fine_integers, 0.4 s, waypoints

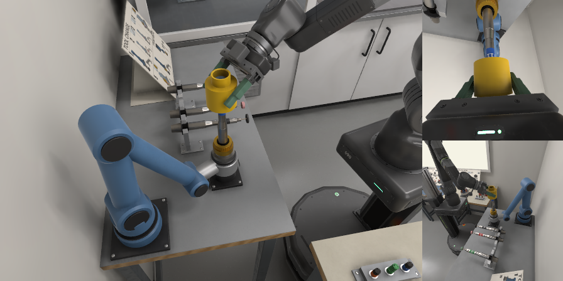R 549 -185 344, 80 21 -57, -26 97 0, 73. Camera 728 299 758, -20 -64 -75, -93 36 -6
54858,-18517,34407,-2828,21575,1503,7298

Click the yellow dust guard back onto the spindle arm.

54980,-18436,22152,-2831,21577,1501,6301
